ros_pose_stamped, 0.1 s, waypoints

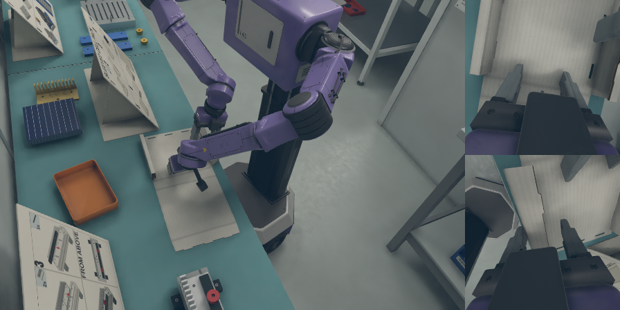R 346 42 894, 24 -7 -97, 93 -28 25, 61. L 463 91 870, -12 -49 -86, -97 25 0, 66. Base. Camera 877 742 1820, -46 -47 -75, -78 61 10
right_pose: {position: {x: 0.3463, y: 0.0421, z: 0.8935}, orientation: {x: 0.796, y: 0.592, z: 0.075, w: 0.099}}
right_gripper: {position: 0.0608}
left_pose: {position: {x: 0.4634, y: 0.0911, z: 0.8700}, orientation: {x: 0.592, y: -0.762, z: 0.162, w: 0.205}}
left_gripper: {position: 0.0657}
base: {forward: 0.0000, left: 0.0000, turn_left: 0.000}

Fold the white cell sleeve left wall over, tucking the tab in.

right_pose: {position: {x: 0.3562, y: 0.0412, z: 0.8939}, orientation: {x: 0.797, y: 0.592, z: 0.074, w: 0.098}}
right_gripper: {position: 0.0586}
left_pose: {position: {x: 0.4631, y: 0.0911, z: 0.8619}, orientation: {x: 0.593, y: -0.762, z: 0.160, w: 0.204}}
left_gripper: {position: 0.0660}
base: {forward: -0.0001, left: 0.0000, turn_left: 0.000}
